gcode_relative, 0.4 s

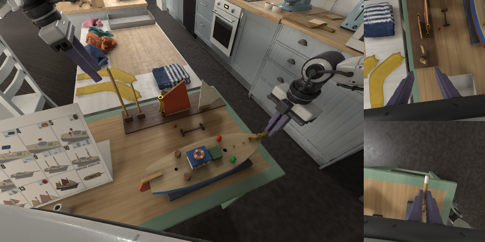R 515 -257 120, 1 1 -100, -85 -52 -1, 9. L 547 377 277, 13 -23 -96, -86 -51 0, 56. Base. Head 9 51. Camera 145 12 571, 62 10 -77, 16 -99 0

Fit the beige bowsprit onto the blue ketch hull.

T1 G91 G1 X-2.5 Y4.2 Z0.7 A0.0 B0.0 C0.0 S6.4
